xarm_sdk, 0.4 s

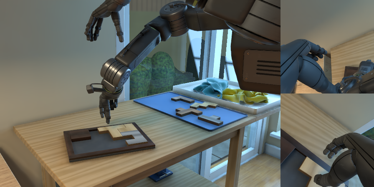R 555 -65 870, 0 0 -100, 73 -68 0, 43, tips 12 11 104, 20 67 105, 5 67 105, -8 34 55, -18 33 50. L 514 -24 1144, 0 0 -100, -100 0 0, 81, tips 13 10 103, 18 -89 104, 3 -90 105, -11 -90 102, -24 -88 86. Base. Camera 44 646 1204, 45 -85 -27, -88 -47 1
right.set_servo_cartesian([555.4, -65.1, 869.9, 179.8, -0.1, 47.0])
right.set_gripper_position(457)
right.move_thumb(12.4, 11.1, 104.4)
right.move_index(19.8, 66.8, 105.2)
right.move_middle(5.4, 67.3, 105.5)
right.move_ring(-8.5, 33.9, 55.4)
right.move_little(-17.8, 33.0, 50.0)
left.set_servo_cartesian([513.5, -23.7, 1143.9, 179.9, 0.0, -89.9])
left.set_gripper_position(850)
left.move_thumb(12.6, 10.3, 103.3)
left.move_index(17.7, -89.0, 104.3)
left.move_middle(3.3, -89.5, 105.3)
left.move_ring(-10.5, -90.1, 102.1)
left.move_little(-23.7, -87.9, 85.7)
base.move(0.0, 0.0, 0.0)

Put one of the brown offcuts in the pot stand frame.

right.set_servo_cartesian([531.4, -169.6, 871.4, 179.8, -0.2, 32.1])
right.move_thumb(12.2, 11.2, 104.5)
right.move_index(19.8, 67.3, 105.2)
right.move_middle(5.4, 67.4, 105.4)
right.move_ring(-8.5, 33.8, 55.0)
right.move_little(-17.6, 33.1, 50.1)
left.set_servo_cartesian([513.4, -23.9, 1144.0, 179.9, 0.1, -89.9])
base.move(0.1, -0.2, 0.0)
